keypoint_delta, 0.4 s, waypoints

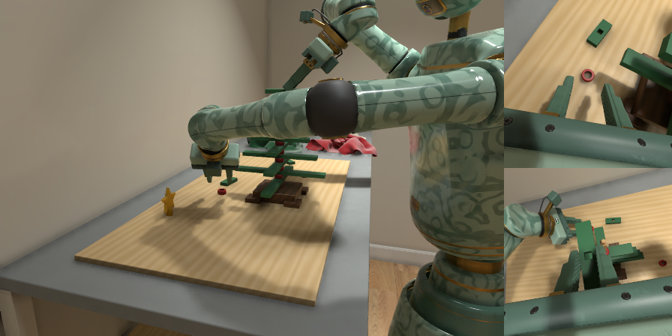R 90 40 877, -65 74 20, 29 -1 96, 23. L -84 271 894, 2 74 67, 100 1 -5, 40. Base. Camera 341, 0 26 96, 100 0 0

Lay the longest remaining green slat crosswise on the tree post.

R499502500506500521493501477 L500501500495498501504498500 B500500500
